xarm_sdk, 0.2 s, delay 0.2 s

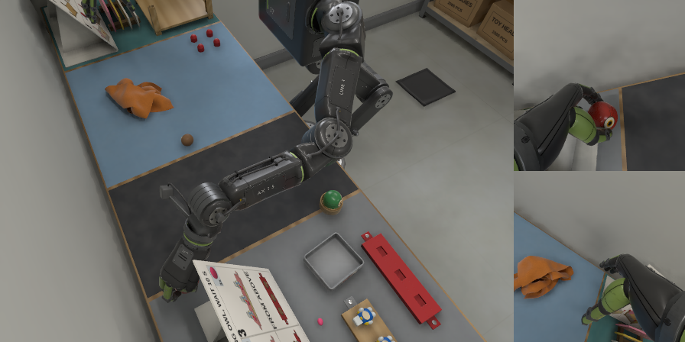R 531 -233 238, 0 0 -100, 100 0 0, 96, tips 15 -12 123, 21 106 124, 4 106 125, -13 107 122, -28 104 102. L 626 538 72, 0 0 -100, -89 -46 0, 51, tips 16 -13 124, 24 -79 125, 6 -78 125, -10 -42 56, -22 -42 51. Base. Camera 589 827 851, -25 -50 -83, -89 45 -1
right.set_servo_cartesian([531.4, -233.2, 237.8, -179.8, 0.0, 90.0])
right.set_gripper_position(850)
right.move_thumb(14.9, -11.9, 123.1)
right.move_index(21.1, 105.6, 124.2)
right.move_middle(3.9, 106.2, 125.3)
right.move_ring(-12.5, 106.7, 121.6)
right.move_little(-28.2, 104.3, 102.2)
left.set_servo_cartesian([626.1, 538.0, 71.5, 180.0, 0.1, -62.4])
left.set_gripper_position(451)
left.move_thumb(15.5, -12.8, 124.3)
left.move_index(23.9, -79.0, 125.4)
left.move_middle(6.1, -78.4, 125.1)
left.move_ring(-10.4, -42.1, 56.3)
left.move_little(-21.9, -41.7, 50.8)
base.move(0.0, 0.0, 0.0)

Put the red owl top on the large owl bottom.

right.set_servo_cartesian([530.7, -233.2, 238.2, -179.9, 0.0, 90.0])
left.set_servo_cartesian([556.5, 499.4, 89.3, 179.9, 0.1, -65.7])
left.set_gripper_position(319)
left.move_thumb(17.2, -34.0, 121.2)
left.move_index(22.8, -67.8, 124.1)
left.move_middle(6.1, -68.3, 123.0)
left.move_ring(-10.1, -41.9, 56.3)
left.move_little(-21.3, -41.3, 51.0)
base.move(-0.1, 0.2, 0.0)
